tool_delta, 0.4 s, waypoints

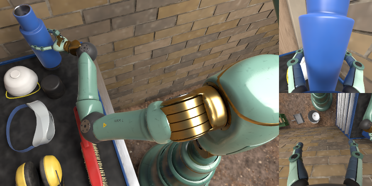R 109 354 528, 0 100 0, -94 0 -35, 83, tips 0 -50 96, 0 49 97. L -310 604 518, -94 0 34, 34 0 94, 65, tips 0 36 97, 0 -39 98. Camera 1741, 3 89 46, 100 -4 0

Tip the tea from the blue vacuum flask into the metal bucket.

R500500500 L479500501500500500485t500459486i500558471
